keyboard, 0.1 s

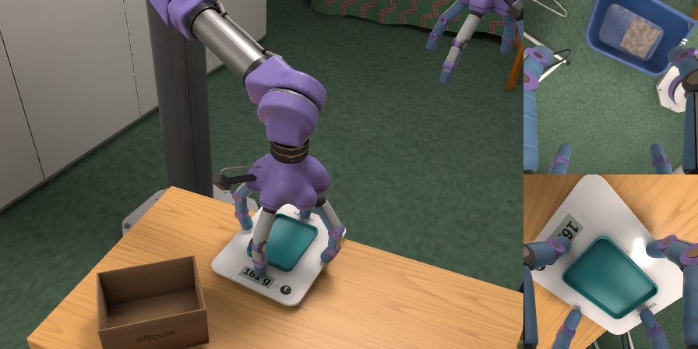R 49 642 666, 0 100 0, 50 0 87, 146, tips 0 -83 179, 76 0 179, 0 82 179, -81 0 178. L 446 446 981, 0 100 0, -77 0 -64, 195, tips 0 110 179, 110 0 179, 0 -110 179, -110 0 179. Camera 679, 1 60 80, 100 -1 0

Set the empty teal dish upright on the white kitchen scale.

R> x5 middle 0 -1 0 ring 6 0 1
